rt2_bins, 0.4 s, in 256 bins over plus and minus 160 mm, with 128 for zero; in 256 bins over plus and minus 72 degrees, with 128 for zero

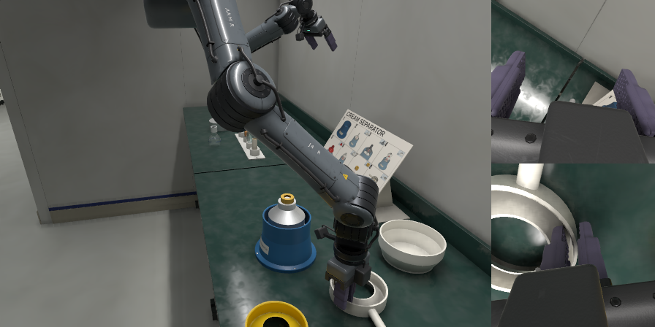R 291 -509 35, 0 0 -100, -87 -50 0, 15. L 574 334 501, 61 25 -75, 40 -92 2, 94. Base. Camera -40 -1040 642, 18 89 -41, 98 -21 -2

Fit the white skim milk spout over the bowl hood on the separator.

0 128 128 128 128 128 128 248 128 128 128 128 128 128 0 128 128 128
